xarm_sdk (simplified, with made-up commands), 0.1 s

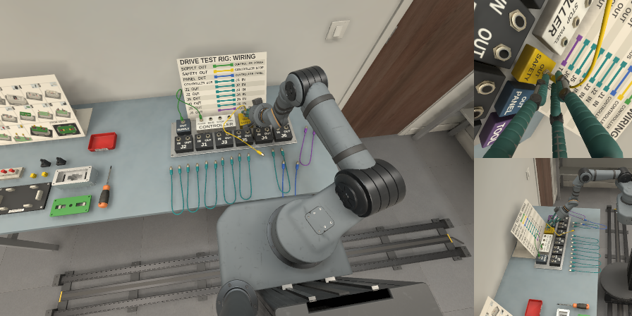R 686 15 78, 69 26 -68, 1 93 37, 17. Base. Head -8 62. Camera 3 159 903, 46 -7 -88, -14 -99 0
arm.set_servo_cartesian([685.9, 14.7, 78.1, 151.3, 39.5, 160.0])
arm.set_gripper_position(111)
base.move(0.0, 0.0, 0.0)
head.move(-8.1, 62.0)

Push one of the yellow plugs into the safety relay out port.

arm.set_servo_cartesian([682.7, 14.1, 76.1, 156.2, 35.1, 162.9])
arm.set_gripper_position(0)
base.move(0.0, 0.1, 0.0)
head.move(-8.2, 62.0)
